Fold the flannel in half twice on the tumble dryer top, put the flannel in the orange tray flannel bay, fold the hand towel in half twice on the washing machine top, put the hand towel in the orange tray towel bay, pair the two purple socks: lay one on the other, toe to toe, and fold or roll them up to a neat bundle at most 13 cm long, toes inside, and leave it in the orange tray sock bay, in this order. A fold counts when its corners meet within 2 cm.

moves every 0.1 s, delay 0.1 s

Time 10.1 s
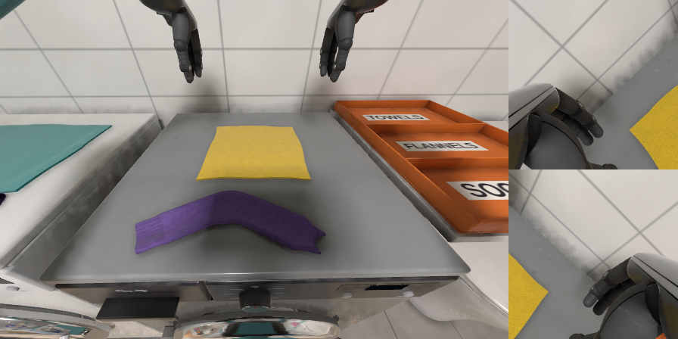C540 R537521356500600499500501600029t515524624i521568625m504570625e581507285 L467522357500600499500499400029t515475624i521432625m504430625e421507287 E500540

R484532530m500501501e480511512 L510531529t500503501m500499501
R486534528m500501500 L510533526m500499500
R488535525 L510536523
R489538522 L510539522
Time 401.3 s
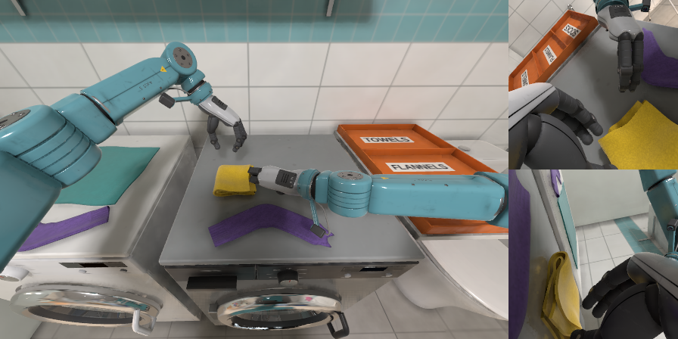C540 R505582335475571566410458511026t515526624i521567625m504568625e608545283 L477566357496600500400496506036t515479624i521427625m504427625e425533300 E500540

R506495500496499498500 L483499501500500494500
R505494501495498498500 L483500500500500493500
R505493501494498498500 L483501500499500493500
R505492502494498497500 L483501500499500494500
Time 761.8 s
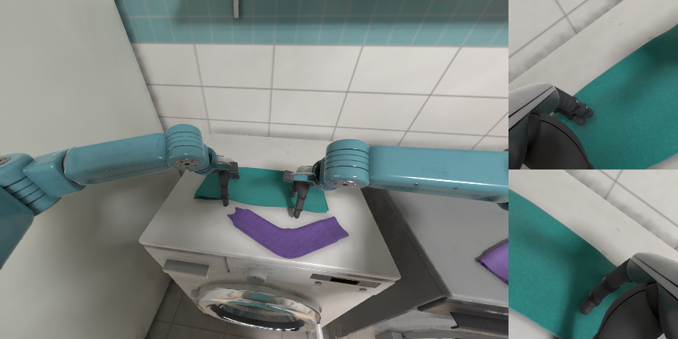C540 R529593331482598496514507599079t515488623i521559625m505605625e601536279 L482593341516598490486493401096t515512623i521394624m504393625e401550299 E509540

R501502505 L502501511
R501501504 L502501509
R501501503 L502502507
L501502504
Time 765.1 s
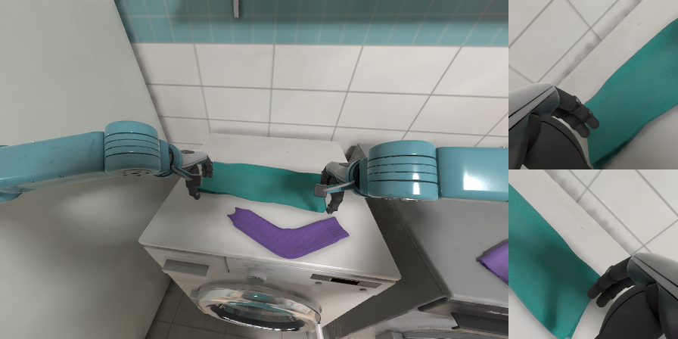C540 R546581322501600508514492599070t515505625i521590626m504590625e611528269 L465581331502600508479508403071t515496625i521410625m504410625e387544290 E509540

R513499509t500493500 L516497492500515500500t500517499i500488500m500484500
R515499510 L519497492499517500500
R516499510499500500500m500501500 L520498491499518500500i500495499
R515499511 L521498489500518500500
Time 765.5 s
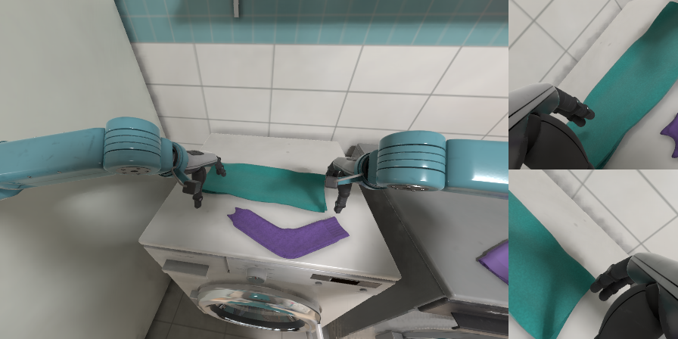C540 R552581326501600506514494599083t515498625i521596625m504595625e614529265 L472579328503600507456507410096t515512623i521397625m504395625e388543291 E509540

R513500510 L521500488500519500500
R512500509499501500500 L522500488499519500500
R510500509 L523500489499518500500
R508499510 L524499489499518500500
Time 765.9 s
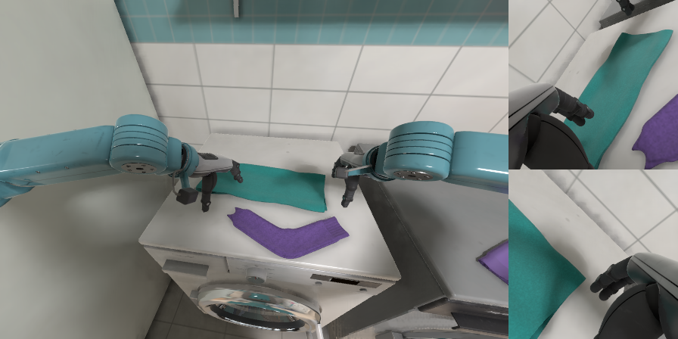C540 R557581330501600505515495599083t515498625i521596625m504596625e616530264 L482579322504600505433506426096t515512623i521396625m504394625e391544294 E509540

R507500510499499500500e500497499 L525500488499518501500e514497511
R507500510 L527502486499518501500
R507500511499499500500 L529504486499518501500
R506501511 L530505485499518501500
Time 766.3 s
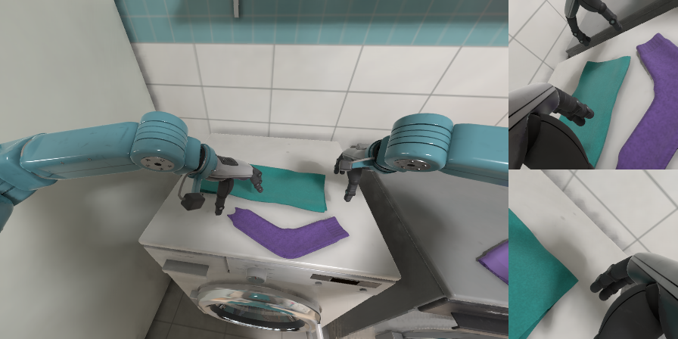C540 R560581334501600503514497599083t515498625i521596625m504596625e615529264 L493580317503600503416504446096t515512623i521396625m504394625e399544299 E509540

R506501510499499501500 L531505485500517501500
R506501509 L531506486500517502500
R505501508499499500500 L530506486499518502500
R504501507498499500500 L528506488499518501500
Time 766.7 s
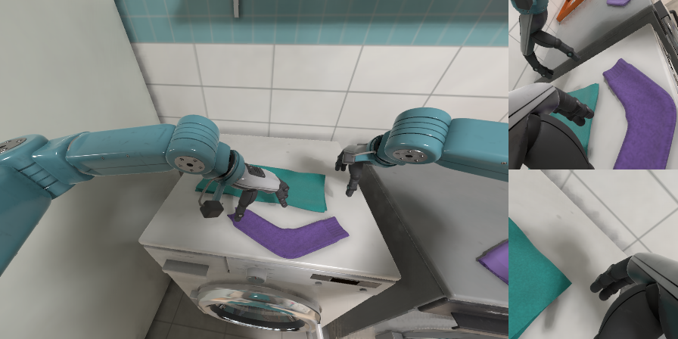C540 R562581338500600502512498599083t515498625i521596625m504596625e615530265 L506582311501600501405501470096t515512623i521396625m504394625e411545305 E509540

R503501506 L523506490499518501500
R502501504499499500500 L517506492499518501500
R501502502 L514510493499514501500e515503504
R501502502 L513516493500510500500
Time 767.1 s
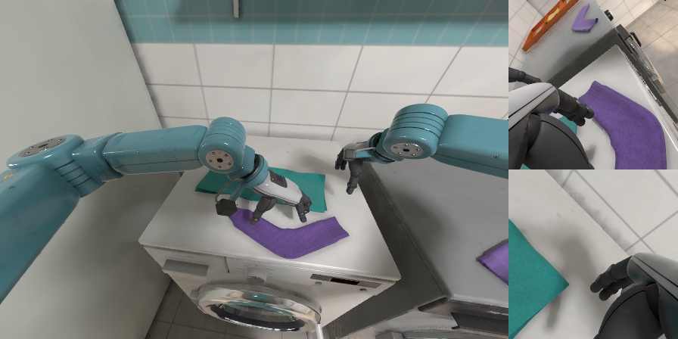C540 R563582340500600500511500599083t515498625i521596625m504596625e615530265 L515586307499600500400499494096t515512623i521396625m504394625e419547308 E509540

R501502501 L510517495500507500500
L505515497500505500500
R500501500 L501508499
L500503500
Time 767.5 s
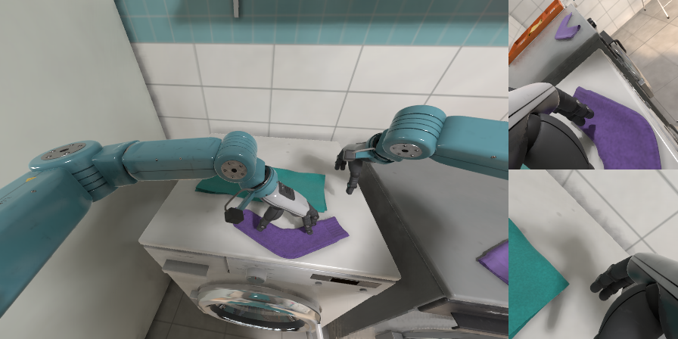C540 R564583340500600500511500599083t515498625i521596625m504596625e615530265 L517592305499600500400499502096t515512623i521396625m504394625e422550308 E509540

hold
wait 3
L500501500
hold
L499502500
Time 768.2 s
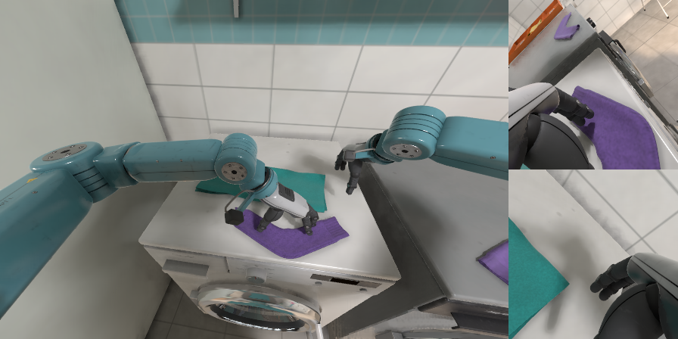C540 R564583340500600500511500599083t515498625i521596625m504596625e615530265 L517592305499600500400499502096t515512623i521396625m504394625e422550308 E509540

hold
L500502500
hold
hold
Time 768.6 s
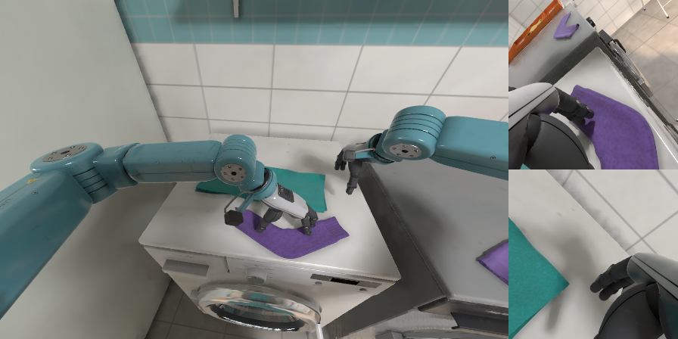C540 R564583340500600500511500599083t515498625i521596625m504596625e615530265 L517593305499600500400499502096t515512623i521396625m504394625e422551308 E509540

L500501500
L500502500
L500502500
L500502500
hold
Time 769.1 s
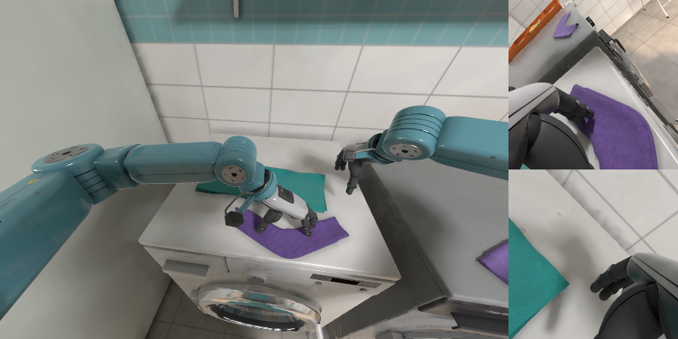C540 R564583340500600500511500599083t515498625i521596625m504596625e615530265 L517593305499600500400499502096t515512623i521396625m504394625e422551308 E509540

L500501500
L500501500
hold
hold
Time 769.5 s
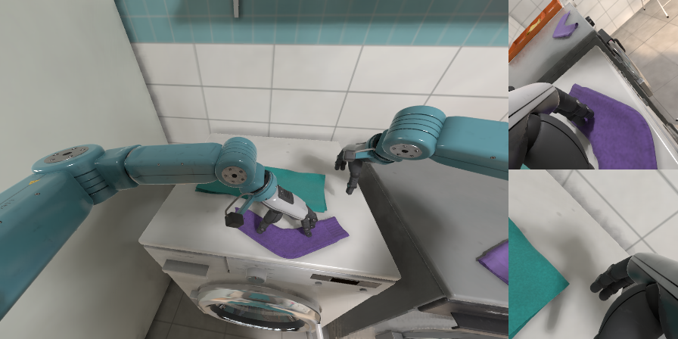C540 R564583340500600500511500599083t515498625i521596625m504596625e615530265 L517594305499600500400499502096t515512623i521396625m504394625e422551308 E509540

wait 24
L500501500
L500502500
L500502500
L500502500
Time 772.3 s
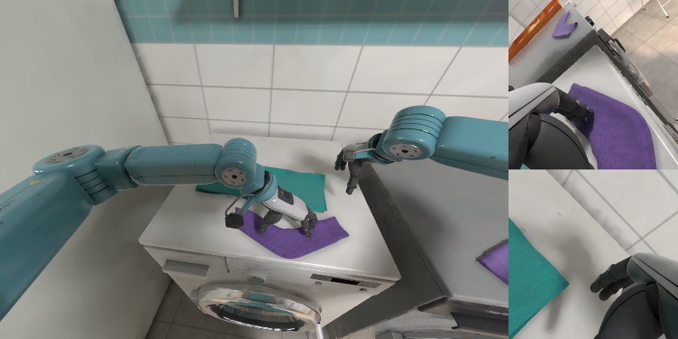C540 R564583340500600500511500599083t515498625i521596625m504596625e615530265 L517595305499600500400499502096t515512623i521396625m504394625e422552308 E509540

L500502500
L500502500
hold
hold
hold
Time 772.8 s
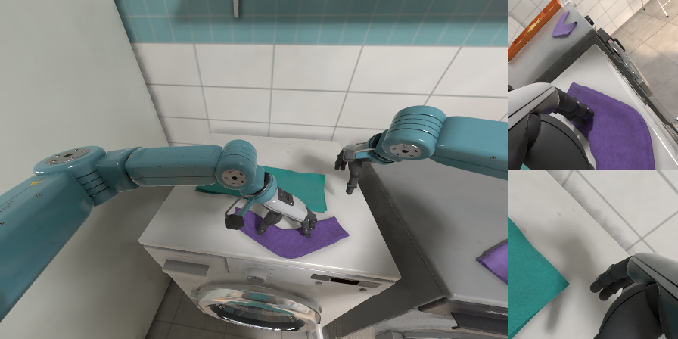C540 R564583340500600500511500599083t515498625i521596625m504596625e615530265 L517595305499600500400499502096t515512623i521396625m504394625e422552308 E509540

L499501500m501499500
L496501500
L493501501
L488501501
L484502502
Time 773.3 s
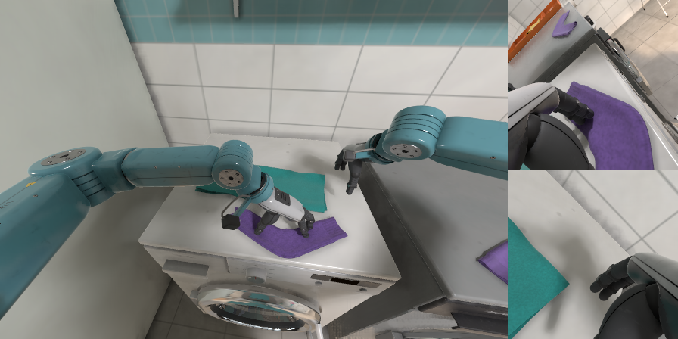C540 R564583340500600500511500599083t515498625i521596625m504596625e615530265 L514595306500600500400500502096t515512623i521396625m505392625e419552307 E509540

L481502503
L479501503m499502500
L477501503
L477502503m499503501
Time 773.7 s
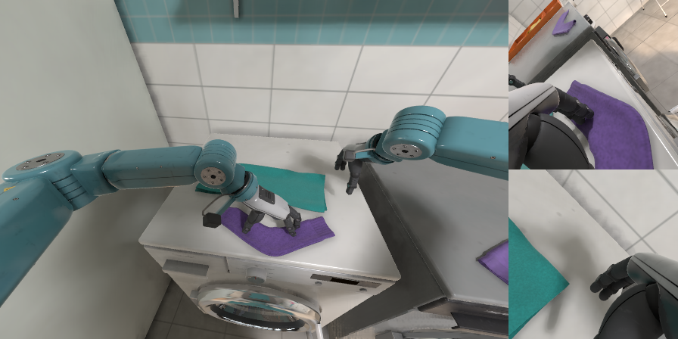C540 R564583340500600500511500599083t515498625i521596625m504596625e615530265 L506595307500600500400500502096t515512623i521395625m504392625e410553304 E509540

L477502503
L477501503m500503501
L477502503
L478502503
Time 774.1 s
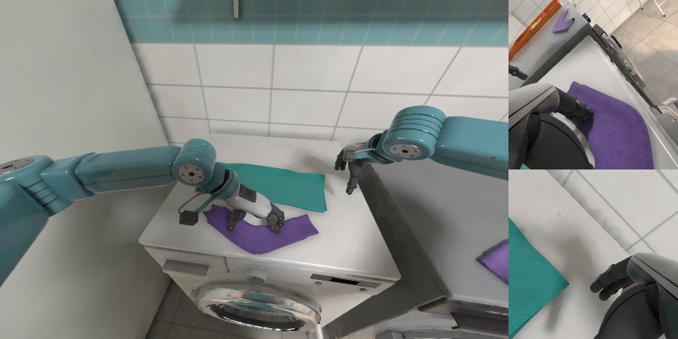C540 R564583340500600500511500599083t515498625i521596625m504596625e615530265 L496595308500600500400500502096t515512623i521395625m504393625e401553300 E509540

L477502503m500503501
L477502504m500504501
L477502504
L477502503
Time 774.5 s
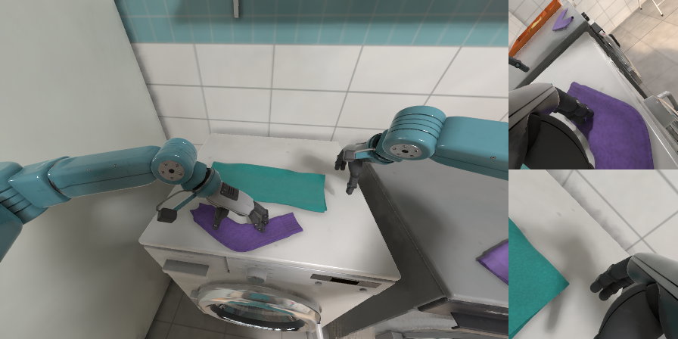C540 R564583340500600500511500599083t515498625i521596625m504596625e615530265 L487595309500600500400500502096t515512623i521395625m504393625e394552294 E509540

L477502503m500504501
L477502503
L479502503
L482502502
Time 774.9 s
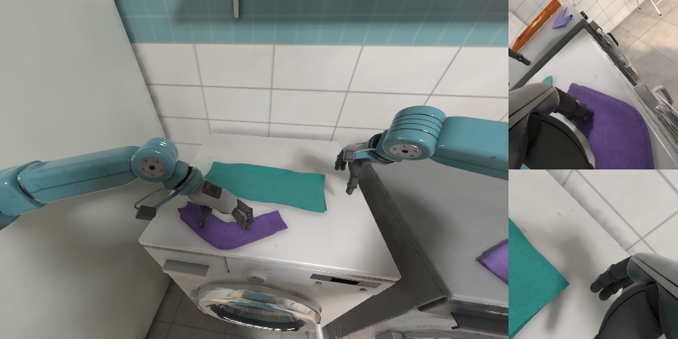C540 R564583340500600500511500599083t515498625i521596625m504596625e615530265 L478595310501600500400501502096t515512623i521395625m504394625e387552289 E509540

L487502502
L491502501
L495502501
hold
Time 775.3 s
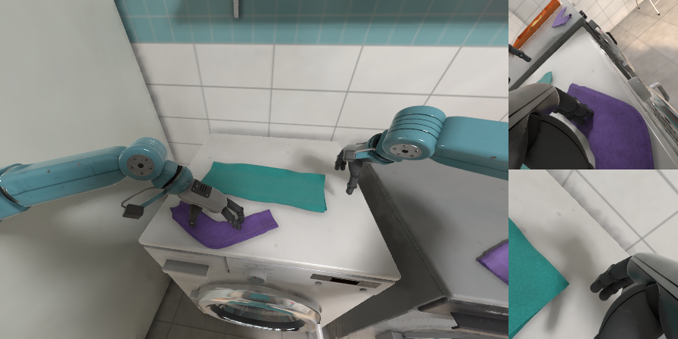C540 R564583340500600500511500599083t515498625i521596625m504596625e615530265 L474595311500600500400500502096t515512623i521395625m504394625e384551286 E509540

hold
R500500501500498500500t500503500i500496500m500497500 L499498501t500492501i500504501m500505500
R499500501500495500500t500508500i500491500m500491500 L499494501t500487502i500509501m500510500
R497500501500491500500t500503500i500498500m500499500 L501488502t500486501i500511500m500512500
R495500501500488500500t501514501i500492501m500495500 L501484503t500494500m500511500
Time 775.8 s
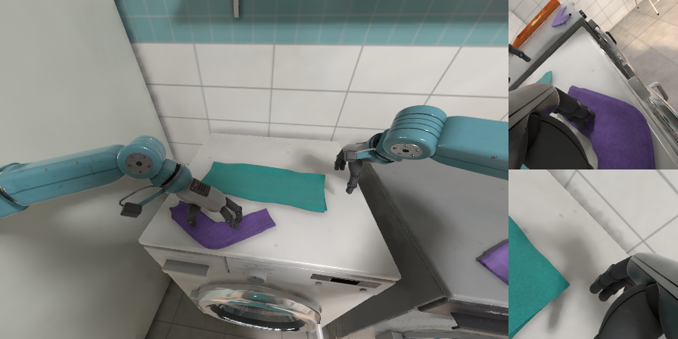C540 R563583340500600500506500600073t515502625i521590625m504591625e615531265 L474594311500600500400500502086t515503624i521403627m504401625e384550287 E509540

R494500501500486500500t500502500i500496500m500497500 L501484504500497500500t500496500i500501499m500505500
R492500501500485500500t500502500i500496500m500495500 L500486505500494500500i500501500m500501500
R492500502500486500500t500499499i500499499m500496500 L500490506500489500500i500502500m500501500
R492500502500488501500t500507500i500496500m500497500e499498501 L500494508500485499500
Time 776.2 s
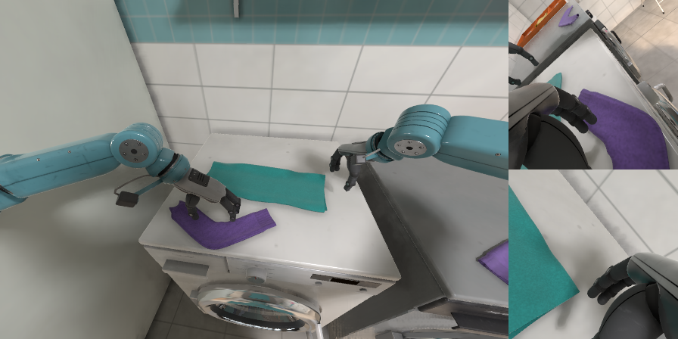C540 R561583341501600500485500599065t515507625i521586626m504587625e615532265 L474587313499600500400499496075t515498625i521407625m504408625e384548287 E509540

R492500501500489501500t501520498i500487499m500493499 L500496511500482499500
R492499501500490500500t500501500i500499500m500499500 L500496513501482499500
R491500501500490500500t500494500i500504500m500501500 L501495516501482499500
R489501502500489500500t499489500 L501495518501482499500
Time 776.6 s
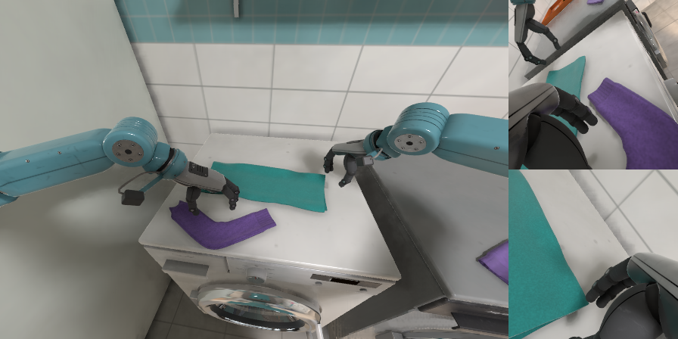C540 R557582341500600500470500595049t516517624i521579625m504583625e614531266 L474585318501600500405501470073t515497625i521409625m504409625e384547287 E509540

R489501502500489500500 L502496520501482499500
R488500502500489500500 L502496521501482499500e505495506
R488500502500490500500 L502497521501482499500
R489500502500490500500 L502498521501482499500
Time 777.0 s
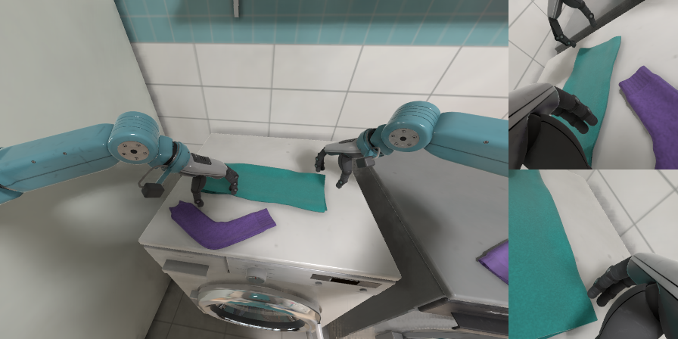C540 R552582342500600500455500589062t515508624i521585625m504585625e612532268 L475583326502600502416502446073t515497625i521409625m504409625e386545289 E509540

R489500502500489500500 L503498519501483499500
R490499502500489501500 L503498517501483499500
R490500501500490501500 L503499516501482500500
R490501501500490500500 L503500517500482500500
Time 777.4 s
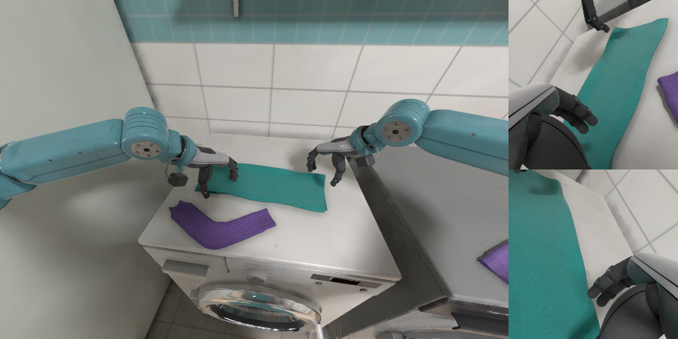C540 R548582343500600500441500581062t515508624i521585625m504585625e610534271 L476582334503600503433504426073t515497625i521409625m504409625e390545292 E509540

R489501502500490500500 L504501517499482500500
R490502502500491500500 L504502518499482501500
R489503502500491500500 L504503518500482501500
R489503502500491500500e492501507 L504504518500482501500
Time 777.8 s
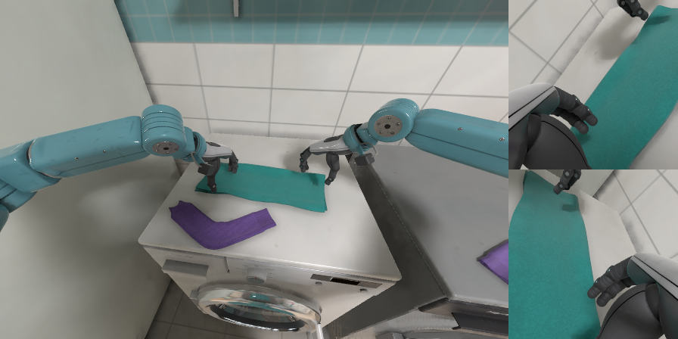C540 R543583344500600500430500572062t515508624i521585625m504585625e607535274 L477583342501600502455502411073t515497625i521409625m504409625e397546298 E509540

R489503502500491500500 L505505518499482500500
R489503502500490500500 L505504517499482500500
R490505502500490500500 L505505515499483501500e520498510
R491505501500491500500 L504505514500483501500
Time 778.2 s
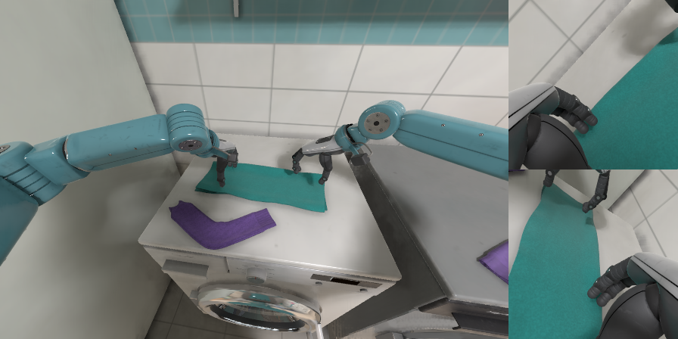C540 R538584345500600500421500561062t515508624i521585625m504585625e603537277 L479585349500600501480501402073t515497625i521409625m504409625e406546302 E509540

R492505501500491500500 L503504512500482501500
R493505501500490500500 L502505510499482500500
R493508501500490500500 L502509509500484500500
R493512501500491500500 L502513507500487501500
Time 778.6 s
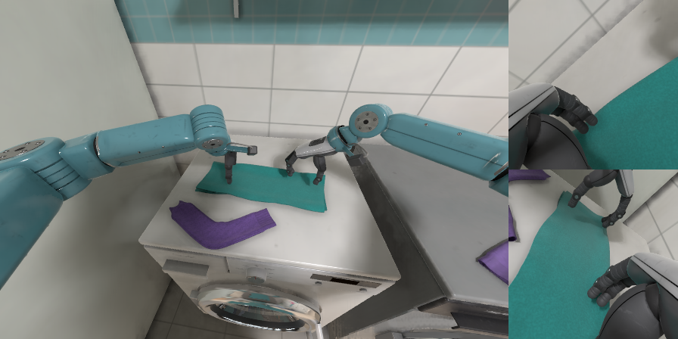C540 R535587345500600500413500549062t515508624i521585625m504585625e600540279 L480587354500600499506499400073t515497625i521409625m504409625e414547306 E509540

R495514501500493500500 L501515504500491501500
R497513501500494500500 L500514502500494500500
R499508500 L499508501
hold
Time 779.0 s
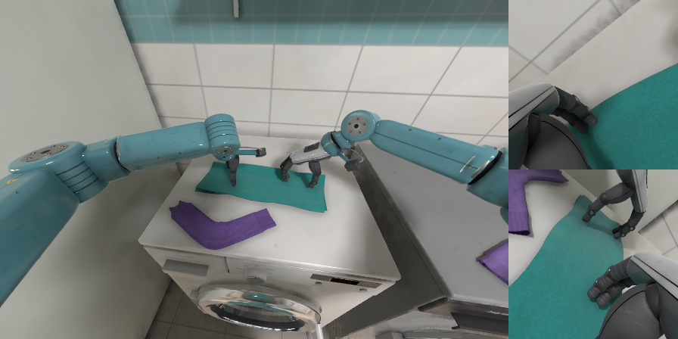C540 R533592346500600500408500540062t515508624i521585625m504585625e598544281 L481593356499600499518499402073t515497625i521409625m504409625e417550306 E509540

R500500500
hold
hold
R500501500 L500501500
R500502500 L500502500
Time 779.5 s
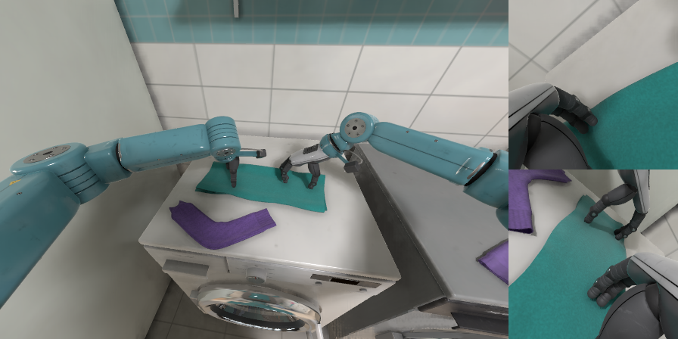C540 R533593346500600500408500540062t515508624i521585625m504585625e598544281 L481593356499600499518500402073t515497625i521409625m504409625e417550306 E509540

R500503500 L500503500
R500503500 L500503500
R500503500
R500503500
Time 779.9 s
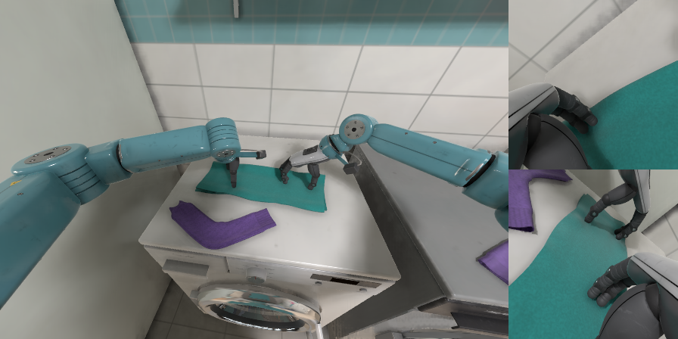C540 R533594346500600500408500540062t515508624i521585625m504585625e598544281 L481594356499600500518500402073t515497625i521409625m504409625e416550307 E509540

R500503500 L500502500
hold
R500502500i500501500m500501500 L500503500m500501500
R500503500
R500503500500500500500
Lt500500499
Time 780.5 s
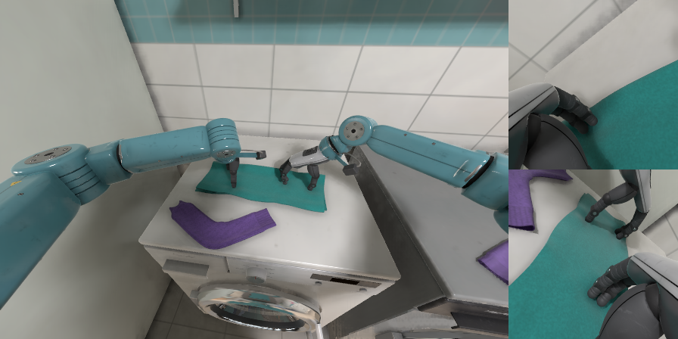C540 R533594346500600500408500540062t515508624i521585625m504585625e598545281 L481594356499600500518500402073t515497624i521409625m504409625e416550307 E509540

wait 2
Rm500501501 L501502500
R501502499500501500500 L502502501499501500500i500500501
R503502497500503500500 L504502503499503500500
R505502494499505500500t501500501i501501500m500501500 L507502505500505500500t501499501
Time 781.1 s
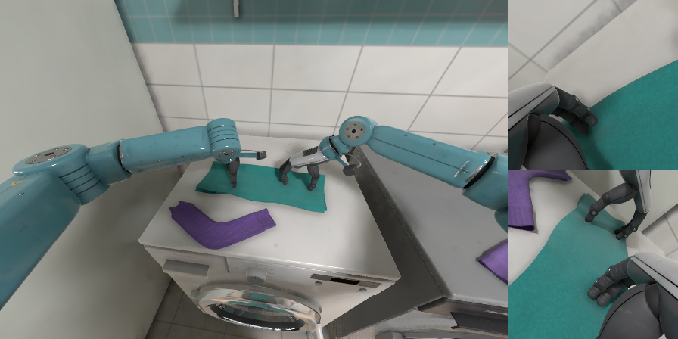C540 R533594345500600501409500541062t515508624i521585625m504586626e599545280 L481594356499600499517500402073t515497624i521409626m504409625e417550307 E509540

R506503492499507500500 L509502506500507500500m501500500
R507503491500509499500 L511502507499509499500
R508502491500510499500 L513502507499510499500i501499499
R508502490499510500500t501501500i500498500m500499500 L514502508500510499500
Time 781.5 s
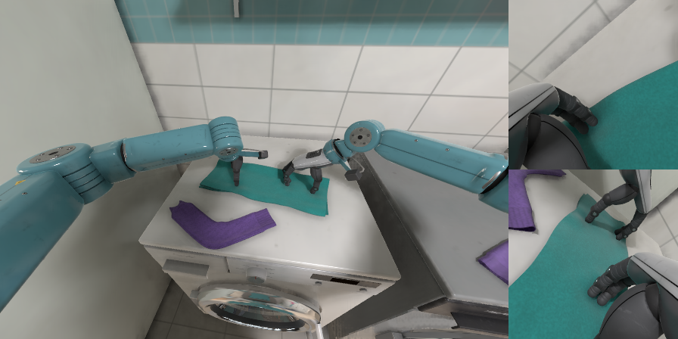C540 R536594342500600501414500551062t515509625i522586625m504587625e604543277 L485594359500600499507500400073t515497624i521409626m504410625e419550307 E509540

R507502490499509500500t501506499i499495500m500497499 L514502508500510500500
R507503490499509500500t501511499i499491500m500495500 L514502507499510500500
R507502491499510500500t501511499i500491500m500495500 L514502507499510500500m500499500
R507502492500510500500t500507499m500495500 L514502507500510499500
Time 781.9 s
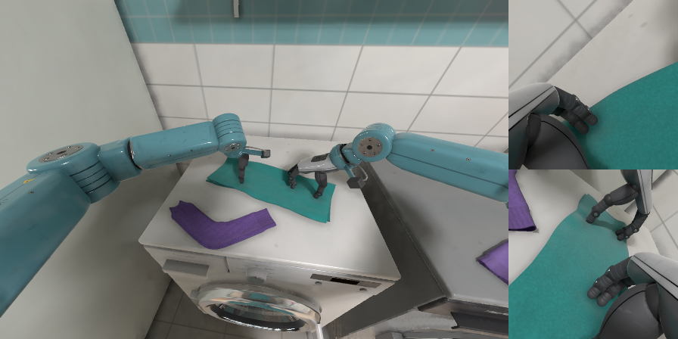C540 R538594338500600500421500562051t515516624i521582625m504584625e608541273 L491594362499600499493499400073t515497624i521409625m505410625e422550308 E509540

R506502492500509500500t500503500i500495500m500495500 L514502507500509499500
R506502492499509500500m500495500 L514502506500509500500
R506502492499509500500t500499500 L515502506500509500500i499500500
R506502492500509500500i500497500m500497500 L515502506500509500500m499499501
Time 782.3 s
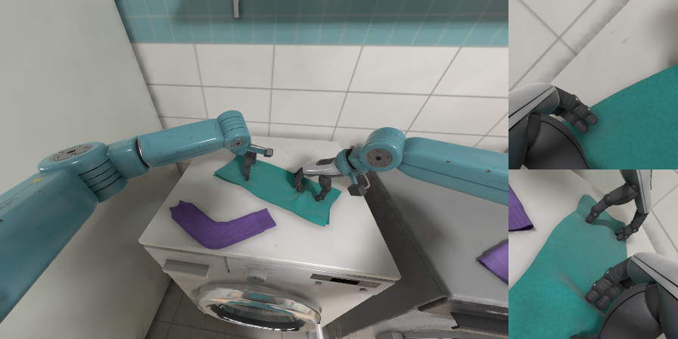C540 R541594335500600500430500572042t515521624i521577625m504579625e612540270 L496594364499600499479499402073t515497624i522409625m504409625e426550309 E509540

R506502492500509500500m500497500 L515502505500509500500
R505502492499509499500t500499501i500498500m500498500 L515502505500509500500
R505502491499509499500 L514502505500509500500i500501500
R505503491499509500500m500498500 L515502504500509499500
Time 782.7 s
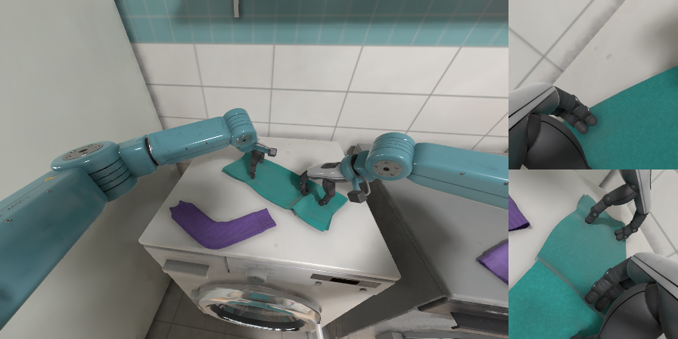C540 R542594332500600500440500580041t515520624i521575626m504577625e614540267 L503594366499600500467500406073t515497624i521409625m503409626e430551309 E509540

R504503491500509500500 L515502504500509500500
R504502491500509500500i500498500 L515502504499509500500i501500501m501499500
R504502491499509500500m500498500 L515502503499509500500
R504503491499509500500 L515502502500509500500
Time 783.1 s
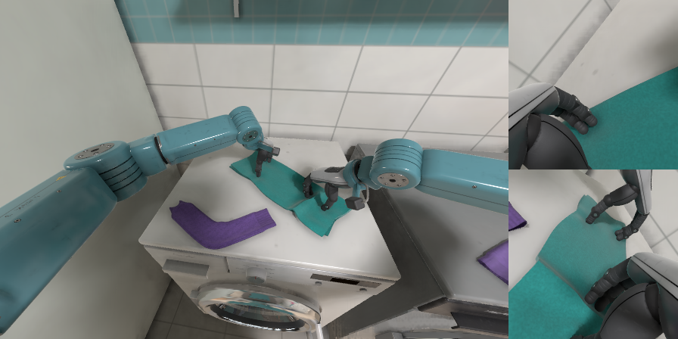C540 R544594328500600501451499587041t514520625i521575626m504577625e616540265 L509594368500600499455499411073t515497624i521410626m504409626e435551310 E509540

R503503491499509499500m500497500 L515502501500508500500t500499500
R503502491499509499500 L515503500500508500500i500499500
R504502490499509500500t501500500 L516502499500509500500i500499499
R504503490500508500500i500498500 L515502498500509500500t500499500
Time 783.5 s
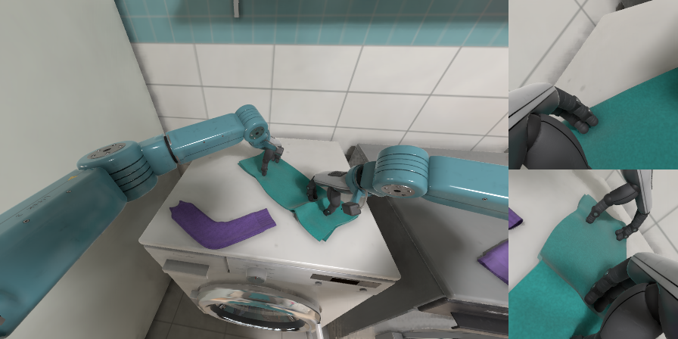C540 R545594324500600500462500593040t514520625i521575626m504576626e617540264 L515594368500600500445500417073t515497624i521410626m504409625e440551310 E509540

R504503490500508500500 L515502498500508500500
R503502490499508500500 L515502498499508500500
R503502490499508500500 L515502498499508500500
R503502491499508500500 L515502497500508500500
